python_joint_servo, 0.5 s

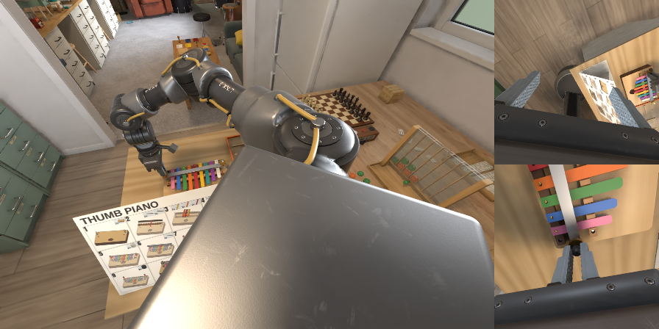R joints 85 36 -109 76 -68 1 93, 576 -341 883, 0 0 -100, -63 78 0, 13. L joints 128 -11 -143 43 -83 67 129, 624 108 1279, 0 0 -100, 0 -100 0, 110. Torso joints 810. Head -66 52. Camera 81 -69 1499, 25 -56 -79, -91 -41 0
right.servo_j([1.483, 0.622, -1.905, 1.330, -1.180, 0.020, 1.617])
right.gripper.move(0.013)
left.servo_j([2.226, -0.192, -2.496, 0.754, -1.455, 1.174, 2.253])
left.gripper.move(0.110)
torso.move(0.810)
head.move(-1.153, 0.906)

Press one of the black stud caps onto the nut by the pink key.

right.servo_j([1.471, 0.619, -1.907, 1.316, -1.170, 0.018, 1.608])
right.gripper.move(0.000)
left.servo_j([2.225, -0.199, -2.516, 0.748, -1.443, 1.192, 2.255])
head.move(-1.151, 0.906)
